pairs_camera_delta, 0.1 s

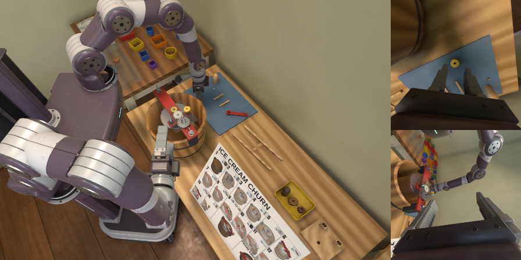R -88 26 794, 3 -86 51, -8 -51 -86, 94. L 21 -170 1274, 7 51 86, 4 -86 51, 39. Base. Camera 1078, -8 -51 -86

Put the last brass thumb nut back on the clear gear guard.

R: position x=+0 y=+0 z=+0 rotation rx=+0.1 ry=+0.0 rz=+0.0 | L: position x=+0 y=+1 z=+1 rotation rx=+0.2 ry=-0.1 rz=-0.2 | base forward=+0 left=+0 turn_left=+0.0
